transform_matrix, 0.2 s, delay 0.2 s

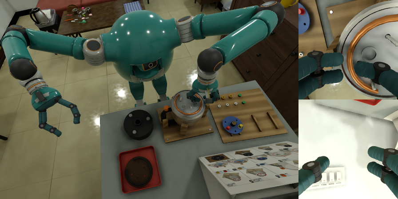R 478 -323 322, 75 39 -53, -46 89 0, 50, tips 0 -34 146, 12 33 147, -12 33 147. L 437 193 201, 1 7 -100, -26 -96 -7, 12, tips 0 16 131, 12 -13 130, -12 -13 130. Base. Camera 745 -34 784, -54 1 -84, 19 97 -11
right matrix: -0.476 -0.459 0.750 0.478 -0.244 0.888 0.389 -0.323 -0.845 0.002 -0.535 0.322; gripper: 0.050; thumb: 0.000 -0.034 0.146; index: 0.012 0.033 0.147; middle: -0.012 0.033 0.147
left matrix: 0.965 -0.262 0.013 0.437 -0.262 -0.962 0.073 0.193 -0.006 -0.074 -0.997 0.201; gripper: 0.012; thumb: 0.000 0.016 0.131; index: 0.012 -0.013 0.130; middle: -0.012 -0.013 0.130
base: 0.000 0.000 0.000

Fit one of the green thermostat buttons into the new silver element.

right matrix: -0.476 -0.459 0.750 0.479 -0.244 0.888 0.388 -0.323 -0.845 0.002 -0.535 0.322
left matrix: 0.965 -0.262 0.011 0.437 -0.262 -0.962 0.072 0.193 -0.008 -0.073 -0.997 0.238; gripper: 0.010; thumb: 0.000 0.014 0.130; middle: -0.012 -0.013 0.131
